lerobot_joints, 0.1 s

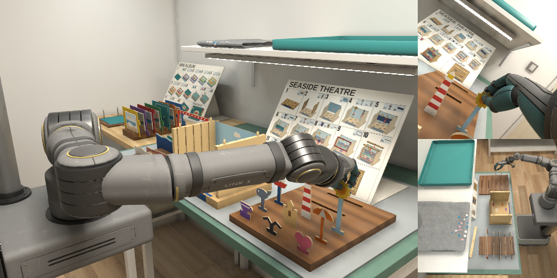R joints 108 89 90 91 -50 36 -29, 476 -336 128, 42 22 -88, 91 -9 41, 0, tips 15 45 99, 18 54 106, 4 55 106. Torso joints 520. Base. Camera -119 -738 445, 55 79 -29, 82 -58 -2
{"j1.pos": 107.5, "j2.pos": 89.1, "j3.pos": 90.2, "j4.pos": 90.8, "j5.pos": -50.4, "j6.pos": 36.3, "j7.pos": -28.9, "grip.pos": 0, "thumb_x.pos": 14.9, "thumb_y.pos": 45.2, "thumb_z.pos": 99.5, "index_x.pos": 18.4, "index_y.pos": 54.3, "index_z.pos": 105.6, "middle_x.pos": 4.1, "middle_y.pos": 55.0, "middle_z.pos": 106.3, "t1.pos": 519.8, "forward.pos": 0.0, "left.pos": 0.0, "turn_left.pos": 0.0}

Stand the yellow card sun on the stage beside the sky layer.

{"j1.pos": 107.6, "j2.pos": 88.8, "j3.pos": 90.5, "j4.pos": 90.8, "j5.pos": -50.2, "j6.pos": 36.6, "j7.pos": -28.7, "grip.pos": 0, "thumb_x.pos": 15.2, "thumb_y.pos": 52.4, "thumb_z.pos": 95.4, "index_x.pos": 17.8, "index_y.pos": 46.5, "index_z.pos": 103.2, "middle_x.pos": 4.3, "middle_y.pos": 51.7, "middle_z.pos": 105.3, "t1.pos": 519.8, "forward.pos": 0.2, "left.pos": 0.0, "turn_left.pos": 0.0}
